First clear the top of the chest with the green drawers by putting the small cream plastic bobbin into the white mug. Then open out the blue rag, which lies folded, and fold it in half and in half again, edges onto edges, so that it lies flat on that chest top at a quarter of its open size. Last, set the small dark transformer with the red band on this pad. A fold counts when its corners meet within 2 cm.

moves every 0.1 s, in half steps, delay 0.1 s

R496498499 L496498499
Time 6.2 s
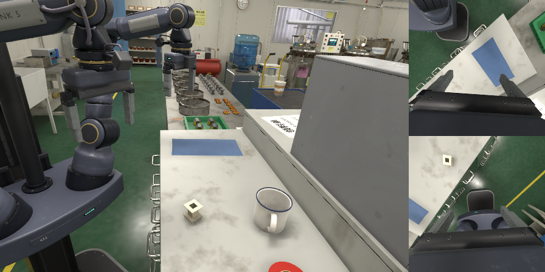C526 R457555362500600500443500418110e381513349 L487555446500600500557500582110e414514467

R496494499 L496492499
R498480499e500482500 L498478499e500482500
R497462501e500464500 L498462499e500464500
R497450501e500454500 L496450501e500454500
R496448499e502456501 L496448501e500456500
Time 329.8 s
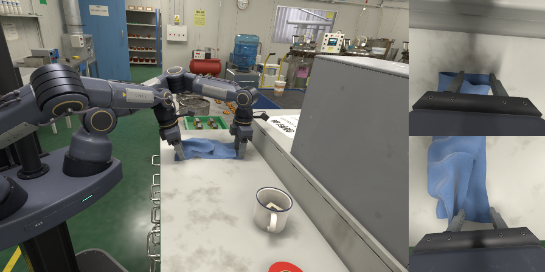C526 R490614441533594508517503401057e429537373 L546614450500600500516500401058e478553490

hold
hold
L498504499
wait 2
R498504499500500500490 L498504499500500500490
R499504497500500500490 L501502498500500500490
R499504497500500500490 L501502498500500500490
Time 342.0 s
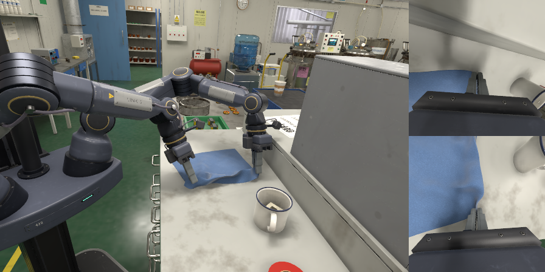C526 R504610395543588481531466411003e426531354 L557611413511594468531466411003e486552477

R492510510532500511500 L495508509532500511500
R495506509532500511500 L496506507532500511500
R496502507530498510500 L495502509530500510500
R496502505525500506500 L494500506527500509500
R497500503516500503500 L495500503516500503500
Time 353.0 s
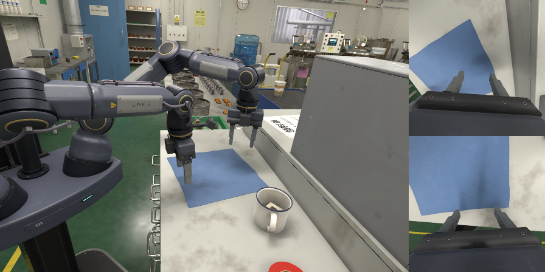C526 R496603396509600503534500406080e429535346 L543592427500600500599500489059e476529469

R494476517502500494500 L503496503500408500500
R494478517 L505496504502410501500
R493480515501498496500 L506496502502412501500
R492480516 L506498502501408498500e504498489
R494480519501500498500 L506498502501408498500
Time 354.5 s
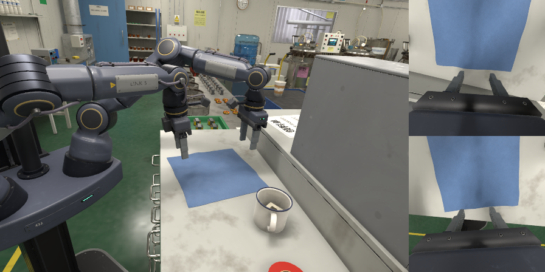C526 R493593408513599505535500406058e427531354 L548592429500600500464500593059e477525460

R496498499
hold
L496496501
hold
L496498501
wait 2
R497522495500498500500 L501520498
R497544491 L505546497500498500500
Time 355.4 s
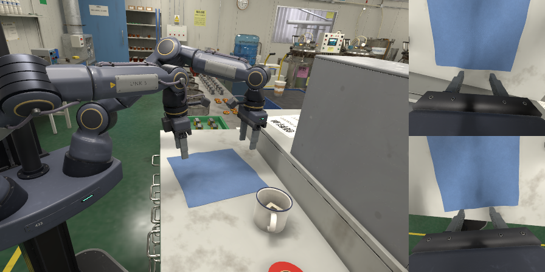C526 R493593408513599505535500406058e426531353 L548592429500600500464500593059e477525461

R499560485501498498500e513522479 L508564496
R500562487501496498500 L508564494498498499500
R497558491 L504556495
R497544495 L501544498
R497538497 L498536499
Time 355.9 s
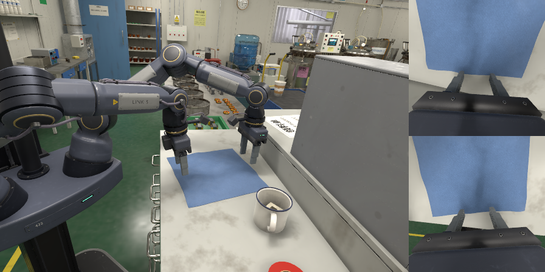C526 R494608405513599505537500407058e429536349 L551608428499600500463500593059e481531460

R496532499 L498532499
R498518499 L498520499
R496506499
hold
L496496501501500498497
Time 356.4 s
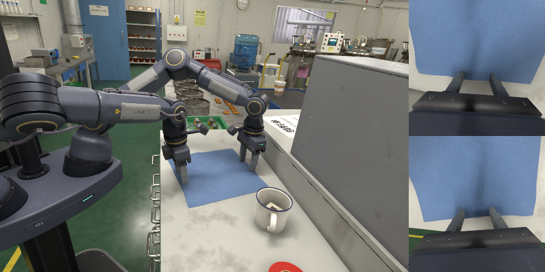C526 R493614405513599505537500407058e430537349 L551614428500600499463500593059e483533460

R498498499 L496498499500500500496
L498498499500500500500
R498500499 L498500499
R498504499 L497502501
R498506499 L496506501
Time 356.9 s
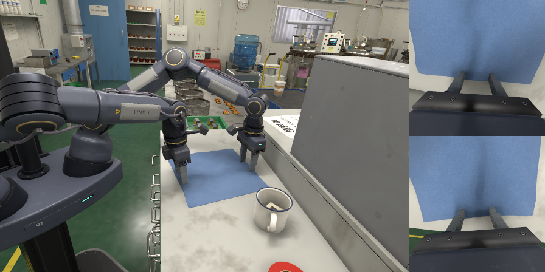C526 R494614405513599505537500407058e430538349 L551614428500600500463500593055e483533460

R498506499
L498506499500500500503
L498506499
hold
hold
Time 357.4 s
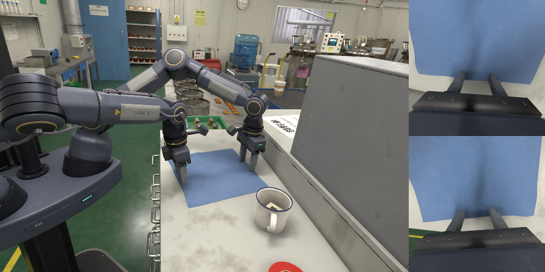C526 R494614405513599505537500407058e431538349 L551614428500600500463500593058e483533460

hold
hold
R498506499
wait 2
R498506499500500500490 L498506499500500500490
R500506500500500500490 L498504499500500500490
R498504499500500500490 L498504499500500500490
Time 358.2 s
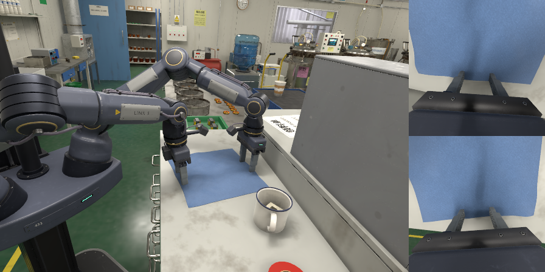C526 R494614405513599505537500407058e431538349 L551614428500600500463500593058e483533460

hold
R496504499500500500490 L496506501500500500490
R498506499500500500490 L496506501500500500490
R498504499500500500490 L496504501500500500490
R496504499500500500490
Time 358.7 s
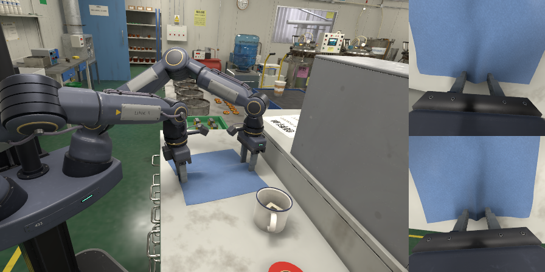C526 R494614405513599505537500407038e431538349 L551614428500600500463500593048e483533460

R496506499500500500490
L498506499500500500490
R496504499 L498506499500500500490
L496504501500500500490
L496504501500500500490
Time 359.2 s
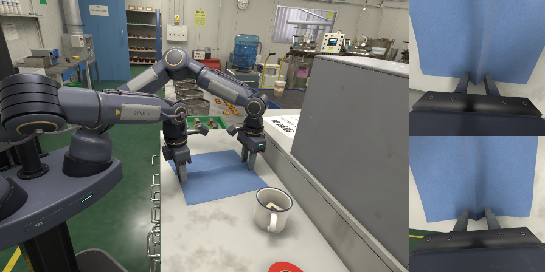C526 R494614405513599505537500407034e431538349 L551614428500600500463500593028e483533460

R498506499500500500490 L496506499500500500490
R498506499500500500490 L496506499500500500490
R496506499500500500490 L496504501500500500490
R496504499500500500491 L496504501499500502491
R496504499500500500493 L496504501499500502491
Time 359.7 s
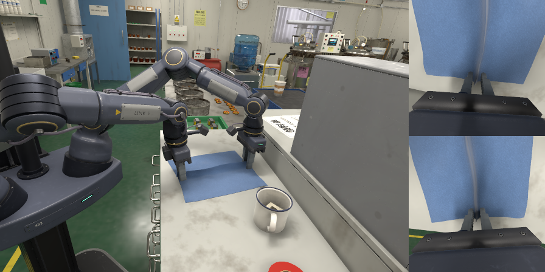C526 R494614405513599505537500407009e431538349 L551614428500600500463500593018e483533460

R496504499500500500495 L496504501500500500491
L496504501500500500493
hold
L498504499500500500495
hold
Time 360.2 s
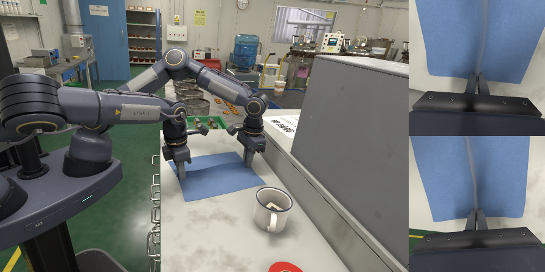C526 R494614405513599505537500407003e431538349 L551614428500600499463500593003e483533460

hold
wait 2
R491480510500502500500 L493480508
R487456521 L490456518500502500500
R482434530500502500500 L486434525
R481428532500504500500 L483428526500504500500
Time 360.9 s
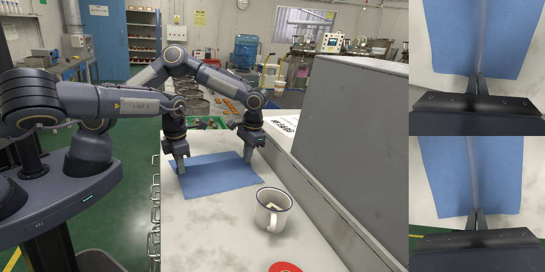C526 R492607409513599505536500407003e429534352 L549607431500600499464501593002e479529462

R481430538500504500500 L484430530502504501500
R479434546500504500500 L484436535502504501500
R479446550500504500500 L482446541500504500500
R478454554500506500500 L482454542500506500500
R479460556500506500500 L481460544500506500500
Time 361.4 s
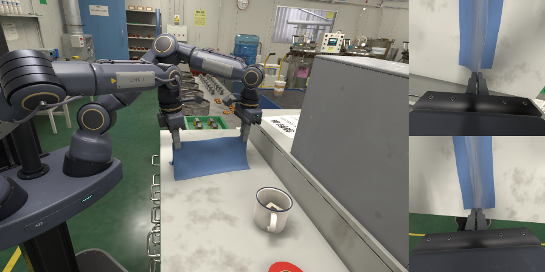C526 R488592419513599505533500406003e426530359 L546593440500600500467500594002e473523464

R478462560500506500500 L483462547500506500500
R478464560500506500500 L482462549500506500500
R478464560500506500500 L483464547500506500500
R481468551500506500500 L484468541502506501500
R485476539 L488474532
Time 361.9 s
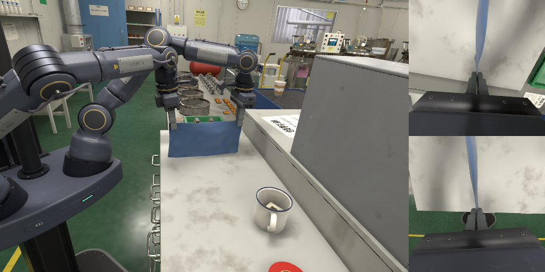C526 R483582436513599504527500404003e423529375 L542582453500600500473500596002e465518469

R491486522500502500500 L492484518500502500500
hold
R496498499
hold
hold
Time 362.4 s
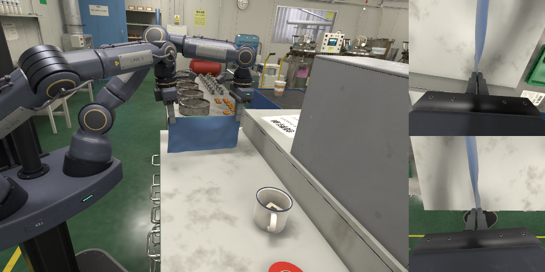C526 R482580439513599503526500403003e422529378 L541581455500600500474500596002e464517469

hold
hold
hold
hold
hold
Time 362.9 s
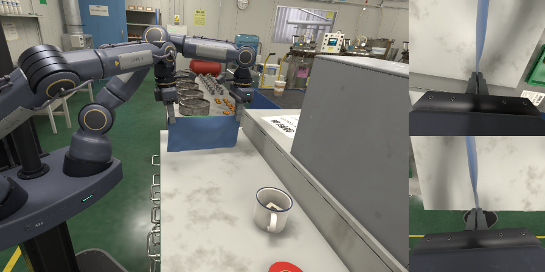C526 R482580439513599503526500403003e422529378 L541581455500600500474500596002e464517469

hold
hold
hold
hold
hold
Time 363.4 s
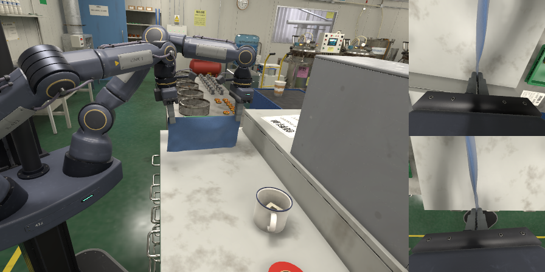C526 R482580439513599503526500403003e422529378 L541581455500600500474500596002e464517469

hold
hold
hold
hold
hold
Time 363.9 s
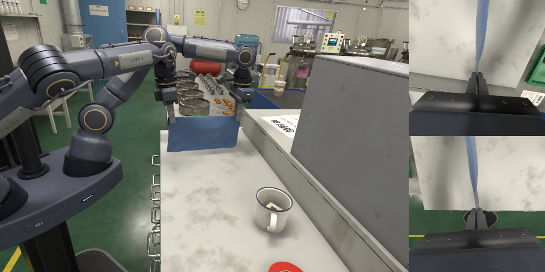C526 R482580439513599503526500403003e422529378 L541581455500600500474500596002e464517469

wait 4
R502512482510500501500e512502462 L502512482510500501500
R506526464520500502500e519500424 L506524462520502502500e532516481
R512532445526502504500 L512532445527502502500
R512530445527500507500 L512530445529502501500
R509528446529500507500 L509528446529500501500
